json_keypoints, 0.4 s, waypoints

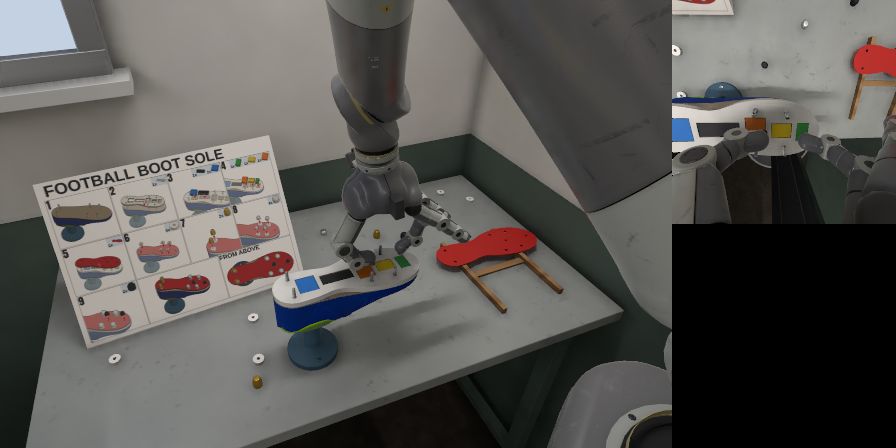R 465 -228 177, -7 -10 -99, -55 -83 12, 35, tips 0 -30 158, 30 124 157, 0 28 160, -30 124 157. Base. Camera 190 271 656, 48 -65 -59, -81 -59 -2
{"arm": {"points": [473.2, -216.3, 296.6, 480.4, -205.6, 174.2, 450.3, -251.1, 180.8], "thumb": [0.0, -30.4, 158.1], "index": [30.3, 124.4, 156.9], "middle": [0.0, 27.9, 160.3], "ring": [-30.3, 124.4, 157.1]}, "base": [0.0, 0.0, 0.000]}

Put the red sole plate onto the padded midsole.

{"arm": {"points": [473.3, -216.1, 335.3, 480.5, -205.1, 212.8, 450.2, -251.0, 219.4], "thumb": [0.0, -30.3, 158.2], "index": [30.3, 124.0, 157.4], "middle": [0.0, 27.8, 160.2]}, "base": [0.2, 0.0, 0.000]}
